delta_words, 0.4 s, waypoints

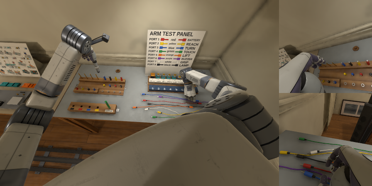R 442 690 398, 51 86 -9, -17 0 -99, 10, tips 18 29 106, 18 65 108, 6 43 74, -10 40 66, -22 39 60. L -255 385 446, 0 100 0, 46 0 -89, 96, tips 15 12 123, 21 -106 124, 4 -106 125, -13 -107 122, -28 -104 102. Base. Camera 741, 0 84 54, 100 0 0

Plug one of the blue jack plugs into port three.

R right 23 down 16 near 3 tipaway 1 cw 1 tipleft 1 open 1t500500500i500500500m500500500r500501500l501500499 L right 0 B500500500
